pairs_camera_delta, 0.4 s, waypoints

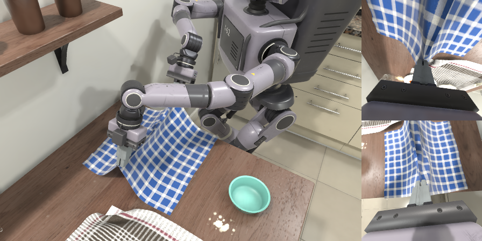R -24 -77 934, -30 93 19, -89 -35 31, 2. L -167 116 738, -23 87 44, 89 37 -27, 3. Camera 1486, 2 -71 -70

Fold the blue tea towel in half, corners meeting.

R: position x=-12 y=-68 z=-33 rotation rx=+3.5 ry=-5.3 rz=-7.5 grip=+1 | L: position x=+37 y=-56 z=-43 rotation rx=+4.5 ry=-9.4 rz=-2.8 grip=+1
